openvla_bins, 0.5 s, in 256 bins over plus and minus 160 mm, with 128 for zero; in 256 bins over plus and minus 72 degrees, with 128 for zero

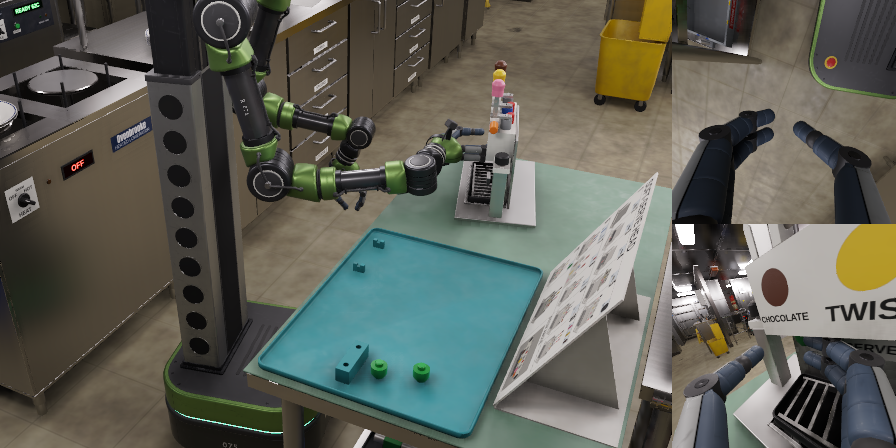R 367 -209 1842, 91 -25 34, 42 58 -69, 43, tips 0 -31 146, 12 30 146, -12 29 146. L 46 -58 2230, 19 86 47, -96 6 27, 20, tips 0 19 145, 12 -18 147, -12 -18 147. Base. Camera 1772, 0 -86 -51

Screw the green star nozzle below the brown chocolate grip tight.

145 130 124 128 128 128 89 128 128 128 128 129 129 128 128 128 128 128 127 128 128 128 42 128 128 128 128 128 128 128 128 128 128 128 128
